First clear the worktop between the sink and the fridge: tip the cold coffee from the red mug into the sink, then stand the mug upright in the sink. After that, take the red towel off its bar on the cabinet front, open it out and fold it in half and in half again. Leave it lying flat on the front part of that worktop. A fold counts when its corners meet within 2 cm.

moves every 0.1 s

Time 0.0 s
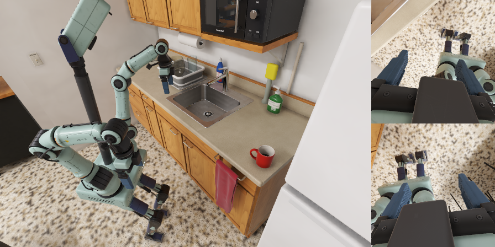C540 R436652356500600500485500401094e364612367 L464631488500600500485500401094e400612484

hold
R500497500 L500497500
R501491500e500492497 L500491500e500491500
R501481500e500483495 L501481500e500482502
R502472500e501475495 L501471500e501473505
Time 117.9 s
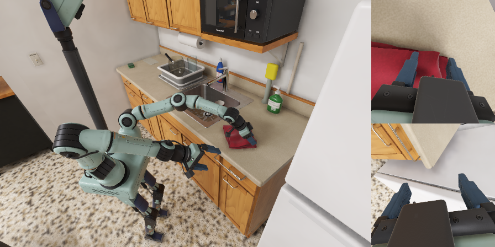C540 R515664380579557522555418516094e405594350 L580701442557582499499500400056e478646474

hold
hold
L500501500500500500475
hold
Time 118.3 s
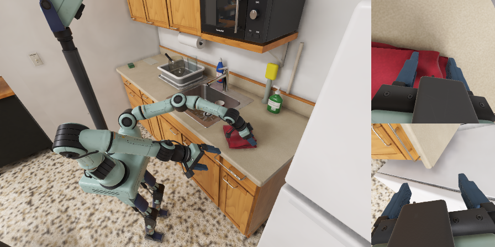C540 R515664380579557522555418516094e405594350 L580702442557582499499500400042e478647474

hold
hold
L500501500500500500490
L500501500500500500490
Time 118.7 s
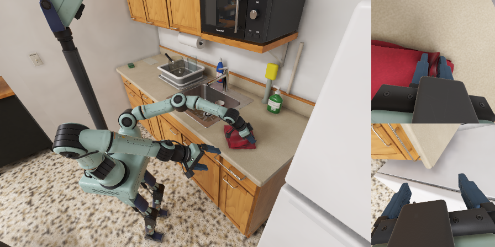C540 R515664380579557522555418516094e405594350 L580702442557582499499500400021e478647474

L500501500500500500490
L500500500500500500490
L500500500500500500497
hold
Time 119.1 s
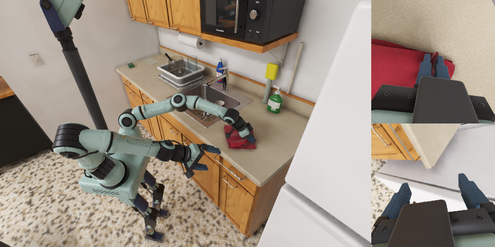C540 R515664380579557522555418516094e405594350 L580702442558582500499500400010e478647474

hold
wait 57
L500498499
L500494498500501500500
L500489496
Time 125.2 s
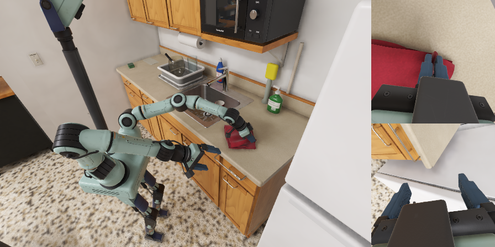C540 R515664380579557522555418516094e405594350 L580701442557582499499500400008e478647474

L499485494500502500500
L498485490500502500495
L498488487500503500500
L498496484500503500500
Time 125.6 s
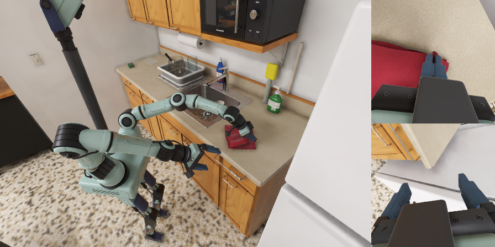C540 R515664380579557522555418516094e405594350 L579696439557582498496500400005e478645473

L498503483500503500500
L498509485500503500500
L499510488500503500500
L499509492
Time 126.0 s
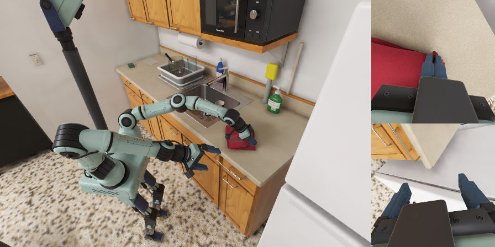C540 R515664380579557522555418516094e405594350 L578699434557582496493500400005e478646471

L500507495
L500504498499501500500
hold
hold
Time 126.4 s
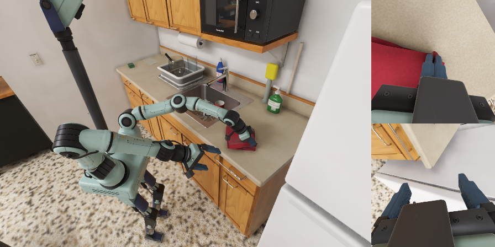C540 R515664380579557522555418516094e405594350 L578700433557582495492500400005e478647471

hold
hold
L499498499
L498495499500501500500
L497491498500503500500
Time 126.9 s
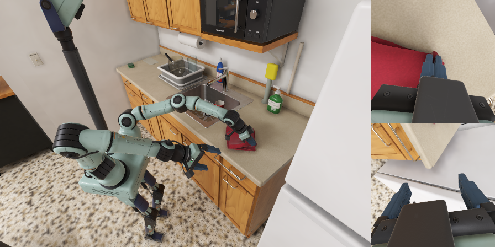C540 R515664380579557522555418516094e405594350 L578699433557582495491500400005e478646471

L495488498500504500500
L494488496500505500500
L493491494500506500500
L493497492500506500500
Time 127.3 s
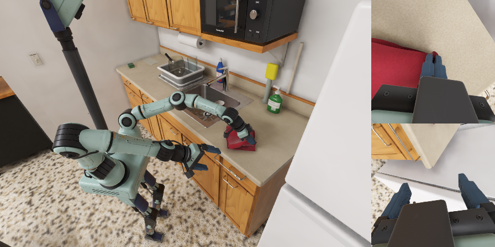C540 R515664380579557522555418516094e405594350 L576696432557582492486500401005e477643473

L494503491500506500500
L496508492500505500500
L498511494500504500500
L499510496
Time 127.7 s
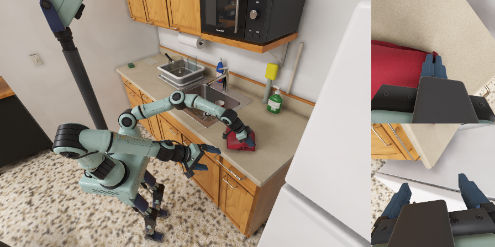C540 R515664380579557522555418516094e405594350 L575698429557582489481500402005e477643474

L499508498
L500505499
hold
L500501500
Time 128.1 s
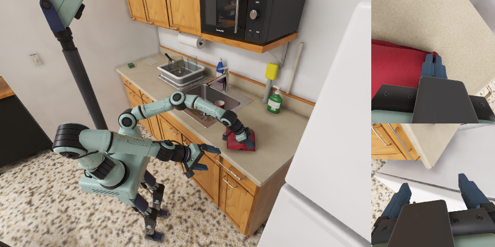C540 R515664380579557522555418516094e405594350 L575700429557582488480500402005e478644474

hold
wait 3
L500500499500500500510
L500500498500500500524
L499500497
